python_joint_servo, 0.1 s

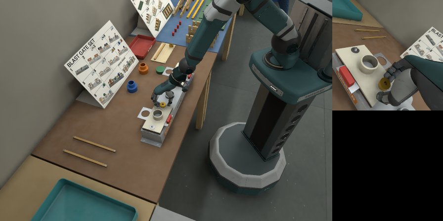R joints 15 38 117 -13 14, 589 -119 922, 7 13 -99, 90 -44 0, 37, tips 14 20 124, 21 74 125, 3 71 125. Torso joints 705. Base. Camera 844 593 1801, -22 -59 -78, -91 40 -4
arm.servo_j([0.262, 0.669, 2.041, -0.229, 0.246])
arm.gripper.move(0.037)
arm.move_thumb(0.014, 0.020, 0.124)
arm.move_index(0.021, 0.074, 0.125)
arm.move_middle(0.003, 0.071, 0.125)
torso.move(0.705)
base.move(0.000, 0.000, 0.000)

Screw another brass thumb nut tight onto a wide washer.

arm.servo_j([0.240, 0.669, 2.016, -0.194, -0.066])
arm.gripper.move(0.040)
arm.move_thumb(0.015, 0.020, 0.125)
arm.move_index(0.023, 0.073, 0.126)
arm.move_middle(0.006, 0.076, 0.125)
